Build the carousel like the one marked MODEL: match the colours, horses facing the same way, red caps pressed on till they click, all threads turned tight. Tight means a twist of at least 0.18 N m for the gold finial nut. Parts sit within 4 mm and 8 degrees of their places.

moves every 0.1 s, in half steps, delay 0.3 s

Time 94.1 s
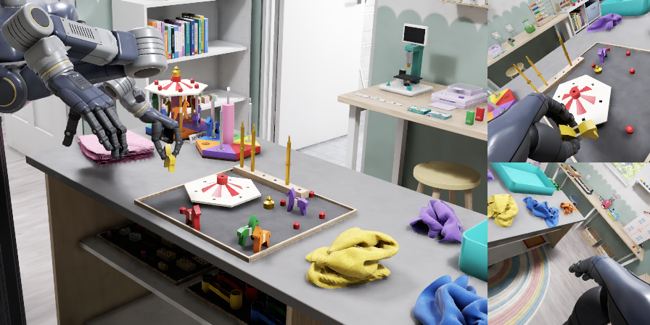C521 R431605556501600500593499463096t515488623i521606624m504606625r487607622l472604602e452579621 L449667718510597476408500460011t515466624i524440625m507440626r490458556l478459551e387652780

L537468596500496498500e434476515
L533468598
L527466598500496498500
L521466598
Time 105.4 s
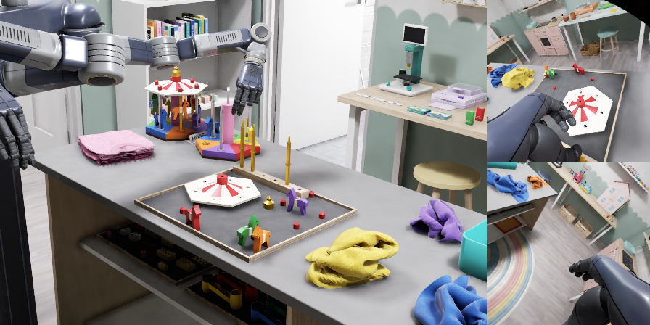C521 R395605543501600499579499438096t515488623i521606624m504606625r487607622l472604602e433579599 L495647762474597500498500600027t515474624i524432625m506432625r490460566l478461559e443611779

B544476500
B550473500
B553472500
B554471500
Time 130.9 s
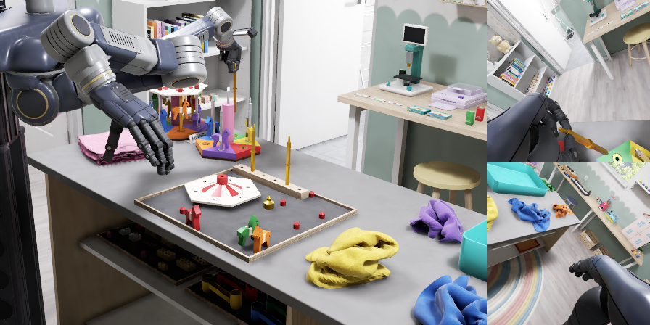C521 R453605537502600500593498463096t515488623i521606624m504606625r487607622l472604602e473579601 L491641840502600508475509404000t518464606i519445608m506456565r490458558l478458552e424621776

L504542500
L506524500
hold
hold
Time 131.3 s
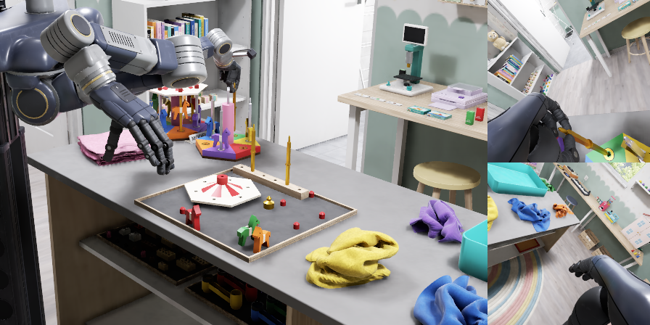C521 R453605537502600500593498463096t515488623i521606624m504606625r487607622l472604602e473579601 L491656840502600508475509404000t518464606i519445608m506456565r490458558l478458552e422629773

hold
L502502498
L502502496
L502502498
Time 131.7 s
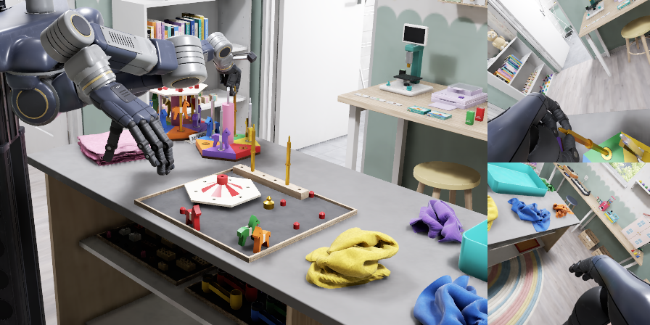C521 R453605537502600500593498463096t515488623i521606624m504606625r487607622l472604602e473579601 L491658840502600508475509404000t518464606i519445608m506456565r490458558l478458552e422630773

hold
hold
hold
L506504502
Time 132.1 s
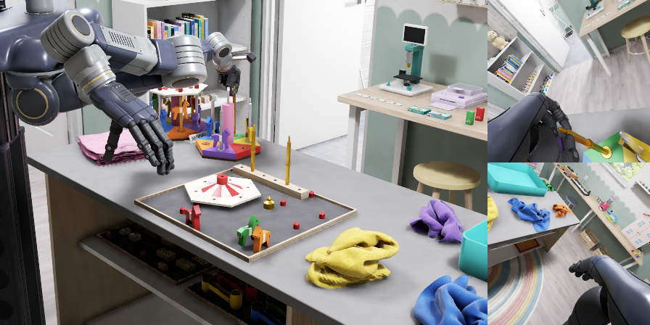C521 R453605537502600500593498463096t515488623i521606624m504606625r487607622l472604602e473579601 L491658839502600508475509404000t518464606i519445608m506456565r490458558l478458552e421631773

L506508504
L506514504
L504518502
L504522500
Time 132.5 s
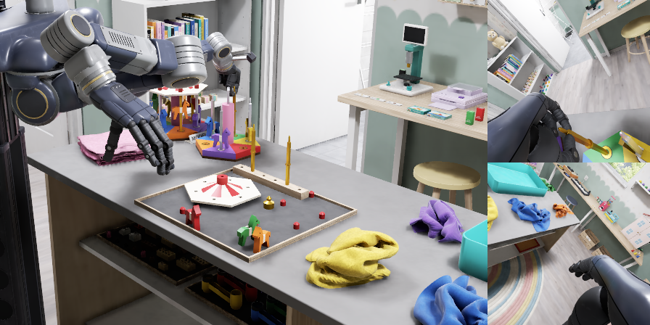C521 R453605537502600500593498463096t515488623i521606624m504606625r487607622l472604602e473579601 L491659840502600508475509404000t518464606i519445608m506456565r490458558l478458552e421631773

L504526500
L504528502
L504524502
L504518500
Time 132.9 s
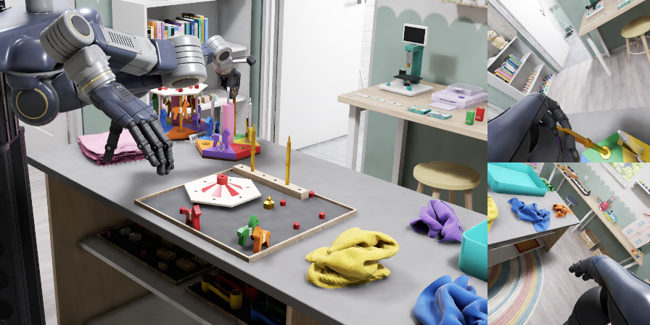C521 R453605537502600500593498463096t515488623i521606624m504606625r487607622l472604602e473579601 L491661840502600509475509404000t518464606i519445608m506456565r490458558l478458552e421632772

hold
hold
hold
L504496500t500497500r500499500
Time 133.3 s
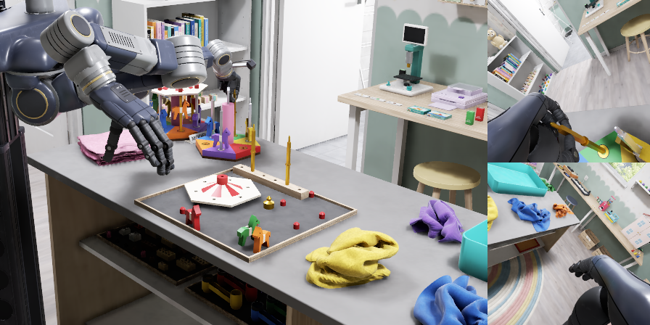C521 R453605537502600500593498463096t515488623i521606624m504606625r487607622l472604602e473579601 L491664840502600509475509404000t518464606i519445608m506456565r490458558l478458552e421633772

L504488500
L504488502
hold
R502504496
hold
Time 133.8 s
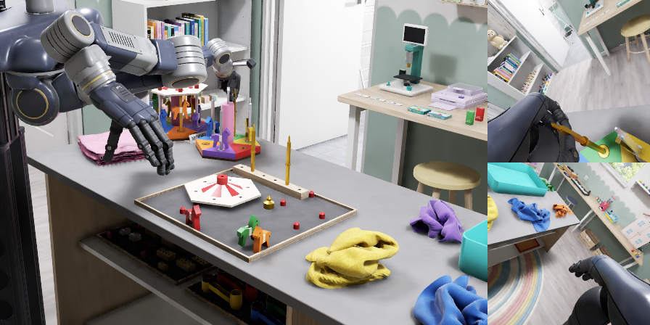C521 R453605537502600500593498463096t515488623i521606624m504606625r487607622l472604602e473579601 L491663840502600508475509404000t517465606i519446608m506456565r490458558l478458552e421633772

L506504500
L506506498
L504506494
hold
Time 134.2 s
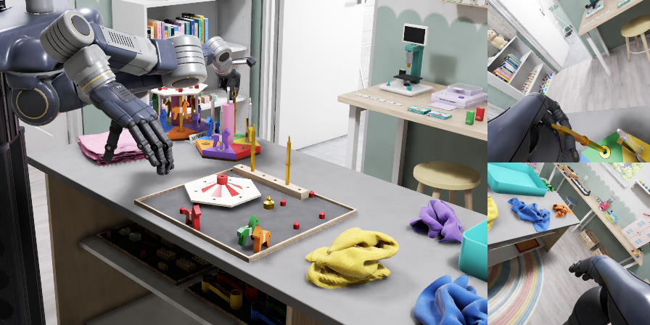C521 R453605537502600500593498463096t515488623i521606624m504606625r487607622l472604602e473579601 L491662840502600508475509404000t517465607i519446608m506456565r490458558l478458552e421632772

L504504500
hold
hold
L504504502
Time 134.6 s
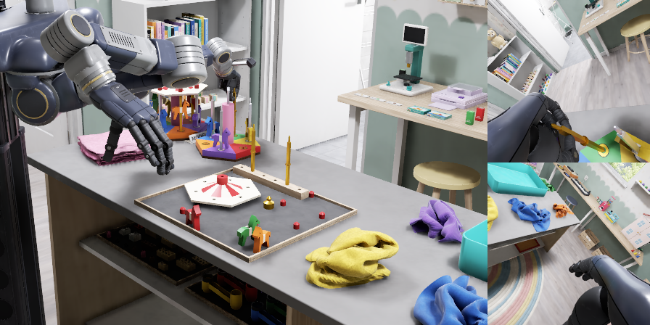C521 R453605537502600500593498463096t515488623i521606624m504606625r487607622l472604602e473579601 L491663839502600508475509404000t517465607i519446608m506456565r490458558l478458552e421633772

L502506502
L502512502
L504518500
L504514500
hold
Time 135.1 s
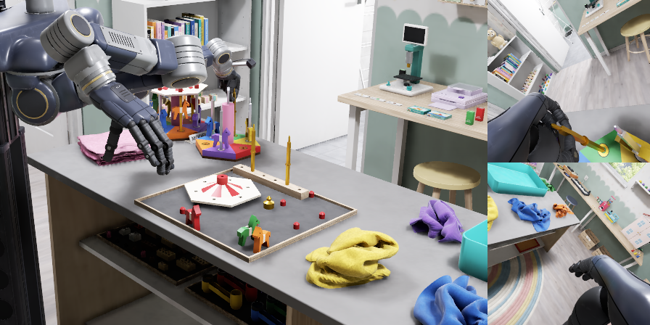C521 R453605537502600500593498463096t515488623i521606624m504606625r487607622l472604602e473579601 L491663839502600508475509404000t517465607i519446608m506456565r490458558l478458552e421633772

hold
L504512500t501496498
L504522500
L506522500
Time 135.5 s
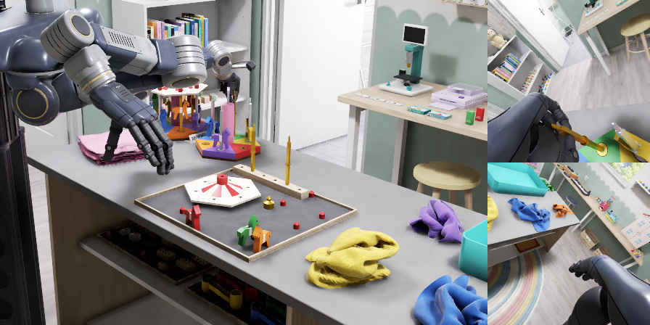C521 R453605537502600500593498463096t515488623i521606624m504606625r487607622l472604602e473579601 L491665839502600508475509404000t517464607i519446608m506456565r490458558l478458552e421634771

L506518502
hold
hold
L504504500
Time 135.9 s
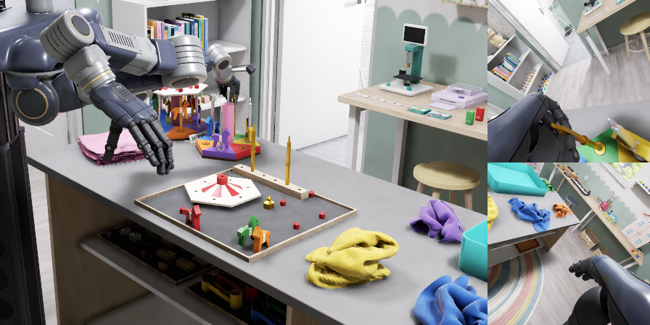C521 R453605537502600500593498463096t515488623i521606624m504606625r487607622l472604602e473579601 L491668839502600508475509404000t518464606i519445608m506456565r490458558l478458552e421635770

hold
Lt500498499i500503498
Lt500499500i500501500
L504502500t500501500i500499500e466504508
Lt500502500i500498500
Lt500504500i500497500
Lt500505501i500496500
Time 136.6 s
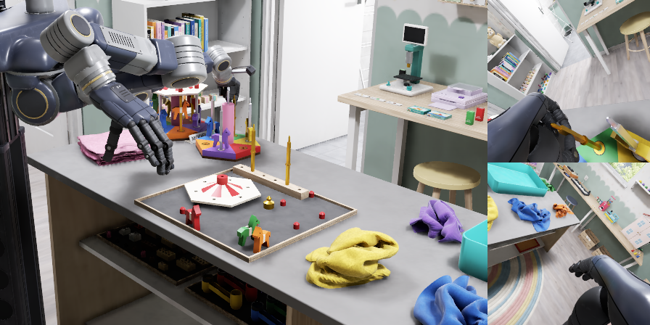C521 R453605537502600500593498463096t515488623i521606624m504606625r487607622l472604602e473579601 L491669839502600508475509404000t518464606i519445608m506456565r490458558l478458552e421635770

Lt500502500
Li499496500m500500502r500501501l500501501
Lm500501505r500500503l500502504
Li499498499m500500506r500500504l500501503
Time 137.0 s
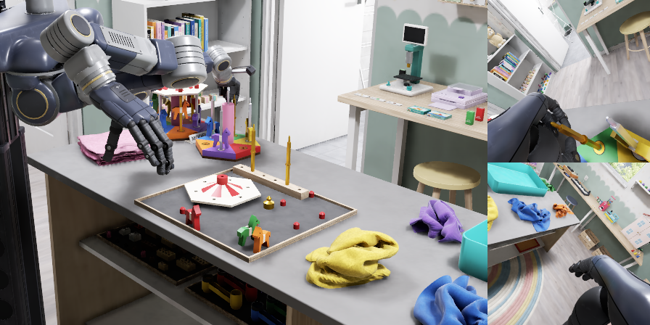C521 R453605537502600500593498463096t515488623i521606624m504606625r487607622l472604602e473579601 L491669839502600508475508404005t518469607i519441608m506456565r490458558l478458552e420635771

Lm500500506r500500504l500500503
L506500500t500503500i500498499m500500502r500500503l500500503
L506482500i500498500m500500502l500500502
L504460500m500500502r500500502
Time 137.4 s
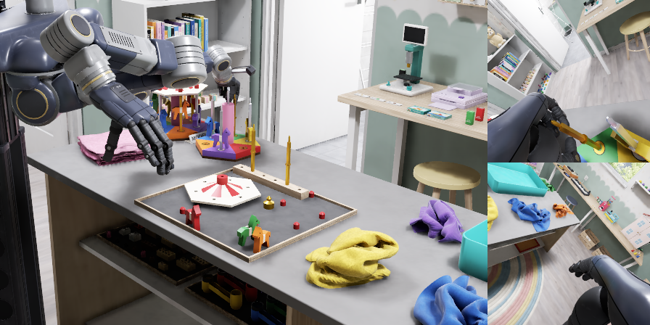C521 R453605537502600500593498463096t515488623i521606624m504606625r487607622l472604602e473579601 L491669839502600508475509404006t518468606i518438608m506456570r490458561l478460555e420635771

L504436498l501500501
L504420494m500500502
L508414478500504502500r500501501
L512418460498508502500l500501501e472478518
